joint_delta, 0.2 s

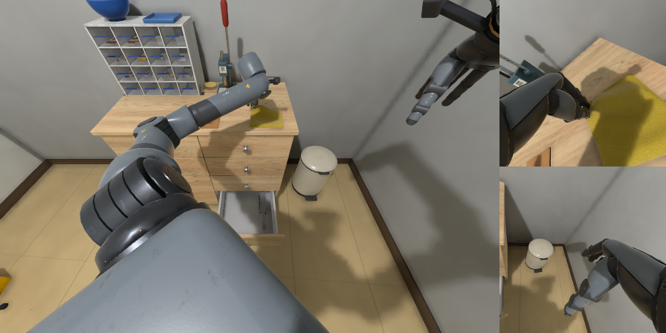R joints 101 45 -59 85 -107 93 -121, 566 24 1058, 0 0 -100, 100 0 0, 96, tips 17 -13 122, 29 106 124, 6 107 125, -18 107 121. L joints 21 66 -12 96 35 -81 61, 606 523 837, 3 3 -100, -71 -70 -4, 0, tips 16 -38 125, 24 -54 126, 6 -52 126, -13 -48 121. Torso joints 495. Camera 104 54 1244, 44 44 -78, 71 -71 0

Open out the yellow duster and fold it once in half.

L495515524537517463503501t501487496i499508497m500505497r500500500
